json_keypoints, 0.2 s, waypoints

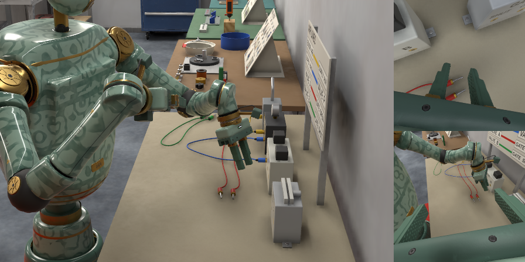R 429 -128 390, -14 91 -40, 97 21 13, 110. L 522 200 121, 39 -8 -92, -19 -98 0, 31. Base. Camera 1093 -1267 851, -41 83 -37, 90 44 0
{"right": {"points": [446.7, -236.4, 437.8, 366.4, -141.6, 381.2, 492.3, -113.9, 398.4]}, "left": {"points": [475.1, 208.8, 231.4, 516.9, 174.8, 121.3, 526.3, 224.4, 121.1]}, "base": [0.0, 0.0, 0.000]}

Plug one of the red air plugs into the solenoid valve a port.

{"left": {"points": [465.1, 239.3, 218.8, 491.8, 193.5, 108.2, 517.7, 236.9, 108.0]}, "base": [0.1, -0.1, 0.000]}
